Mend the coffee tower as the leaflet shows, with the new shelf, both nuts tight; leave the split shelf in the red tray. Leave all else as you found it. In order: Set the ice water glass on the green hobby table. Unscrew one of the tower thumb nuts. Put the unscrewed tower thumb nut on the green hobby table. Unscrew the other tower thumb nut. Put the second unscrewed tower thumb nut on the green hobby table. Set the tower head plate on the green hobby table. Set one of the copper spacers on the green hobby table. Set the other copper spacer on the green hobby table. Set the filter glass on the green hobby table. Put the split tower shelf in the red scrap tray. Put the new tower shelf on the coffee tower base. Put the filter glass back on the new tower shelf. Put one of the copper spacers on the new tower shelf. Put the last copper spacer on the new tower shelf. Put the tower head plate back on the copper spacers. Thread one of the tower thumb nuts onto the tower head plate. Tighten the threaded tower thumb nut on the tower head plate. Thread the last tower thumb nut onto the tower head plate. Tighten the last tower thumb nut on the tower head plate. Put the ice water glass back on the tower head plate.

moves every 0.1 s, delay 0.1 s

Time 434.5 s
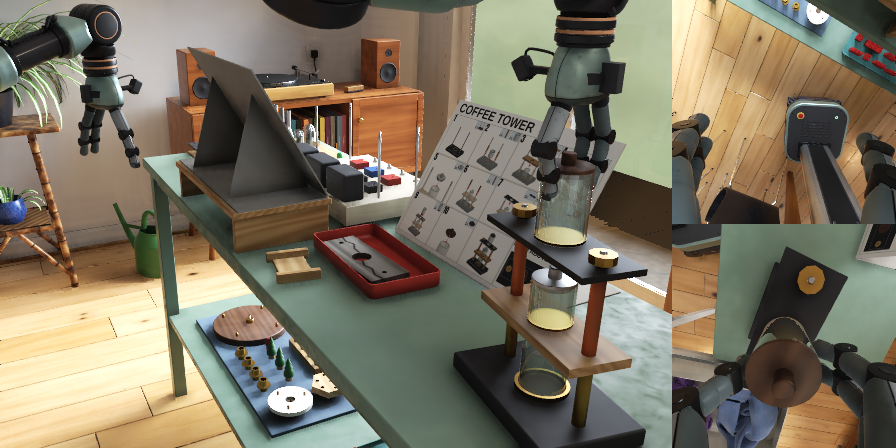C521 R567556434499600498573502568052t500464645i512533647m488533646e498496392 L395584561498600500577502436126t500575645i512426647m488426647e344539502

hold
Rt500496500i500505500m500505500
Rt500486500i500514500m500513500
Rt500483500i500515500m500515500
Rt500490500
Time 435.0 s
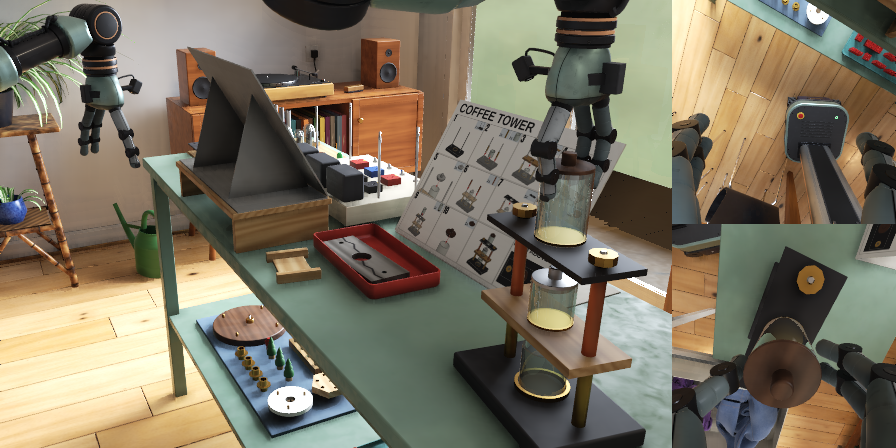C521 R567556434499600498573502568064t500458645i512539647m488539646e498497392 L395584561498600500577502437126t500575645i512426647m488426647e344539502

hold
hold
Ri500502500m500502500
R498495499
R498491500t500499500i500503500m500502500
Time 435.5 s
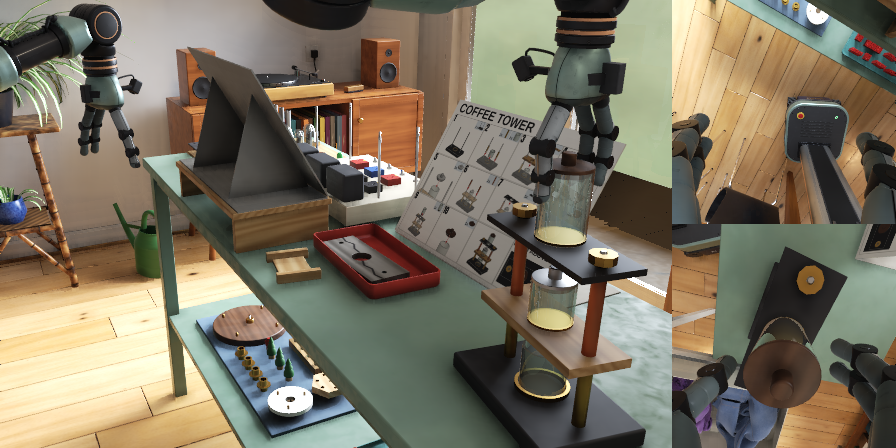C521 R567556434499600498573502568085t500448645i512550647m488550646e498497392 L395584561498600500577501437126t500575645i512426647m488426647e344539502

R498484500t500498500i500502500
R497478501
R496472501t500499500
R494471503t500497500i500503500m500504500
